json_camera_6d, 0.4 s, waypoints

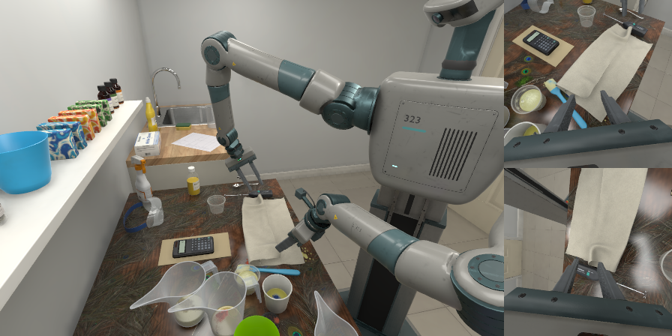R 15 76 1177, 45 80 39, -88 46 9, 46. L 113 242 866, -37 54 75, 65 -43 63, 62. Camera 1508, 0 -89 -46
{"right": {"position": [0.015, 0.076, 1.177], "rotation": [0.108, 0.386, -0.916, -0.885, 0.458, 0.089], "gripper": 0.046}, "left": {"position": [0.113, 0.242, 0.866], "rotation": [-0.663, -0.723, 0.194, 0.651, -0.429, 0.627], "gripper": 0.062}}

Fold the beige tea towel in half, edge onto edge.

{"right": {"position": [0.052, 0.075, 1.181], "rotation": [-0.140, 0.507, -0.850, -0.930, 0.227, 0.288], "gripper": 0.052}, "left": {"position": [0.171, 0.260, 0.868], "rotation": [-0.699, -0.616, 0.362, 0.656, -0.352, 0.667], "gripper": 0.062}}
